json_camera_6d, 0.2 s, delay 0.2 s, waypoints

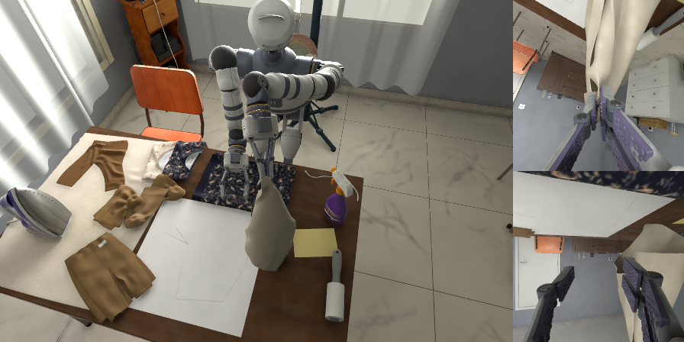R -76 79 1147, -3 92 -38, 100 2 -5, 66. L 23 7 850, 11 99 -6, 95 -9 29, 3. Camera 1064, -3 -62 -78
{"right": {"position": [-0.076, 0.079, 1.147], "rotation": [0.038, 0.380, 0.924, 0.999, 0.018, -0.049], "gripper": 0.066}, "left": {"position": [0.023, 0.007, 0.850], "rotation": [-0.279, 0.087, 0.956, 0.954, -0.089, 0.287], "gripper": 0.003}}

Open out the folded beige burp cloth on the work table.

{"right": {"position": [-0.075, 0.079, 1.147], "rotation": [0.038, 0.380, 0.924, 0.999, 0.017, -0.048], "gripper": 0.065}, "left": {"position": [0.023, 0.007, 0.850], "rotation": [-0.280, 0.087, 0.956, 0.954, -0.089, 0.288], "gripper": 0.000}}
